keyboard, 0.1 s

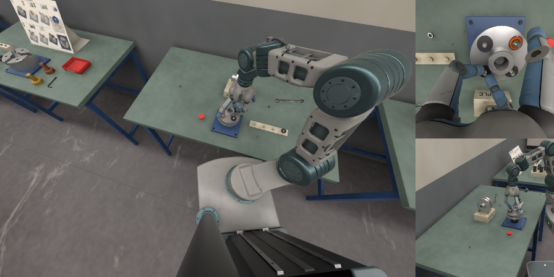R 145 562 429, 0 100 0, -46 0 89, 8, tips 0 -15 157, 103 0 154, 0 13 157, -103 0 154. Base. Camera 684, 0 91 42, 100 0 0

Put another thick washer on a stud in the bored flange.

> x8 index 1 0 0 middle 0 1 1 ring -1 0 0
